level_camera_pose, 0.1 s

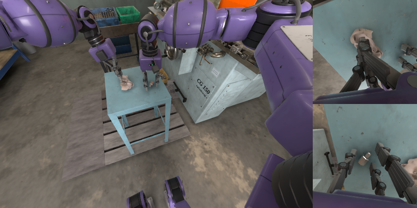R -26 386 416, 0 100 -1, -100 0 -7, 40. L -198 367 458, 30 95 -8, 94 -28 21, 0. Camera 1200, 0 81 58, 100 0 0
R494597354500600499400500493040 L451592365530595492594472521000

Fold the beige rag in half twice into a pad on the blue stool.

L451591364530595492594472521000
